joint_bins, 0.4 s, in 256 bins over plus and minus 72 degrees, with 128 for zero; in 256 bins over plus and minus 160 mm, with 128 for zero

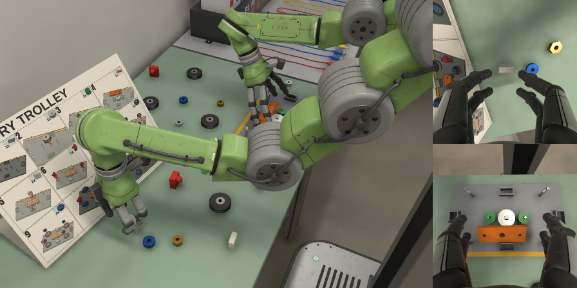R joints -10 -11 76 21 123 150 38, 393 -121 64, -47 -1 -88, -2 100 0, 126, tips 19 -74 147, 18 74 146, -18 74 146, -18 -74 146. L joints 21 31 -4 76 133 130 92, 550 381 58, 0 0 -100, -94 34 0, 44, tips 18 30 147, 18 -30 147, -18 -30 146, -18 30 146. Torso joints 813. Base. Camera 139 765 785, 31 -65 -69, -90 -44 0

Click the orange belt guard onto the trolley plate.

128 130 122 131 131 125 130 255 128 128 128 128 128 128 128 128 128 128 128 128 128 128 128 128 128 128 128 90 128 128 128 128 128 128 128 128 128 128 128 128 128 128 128 128
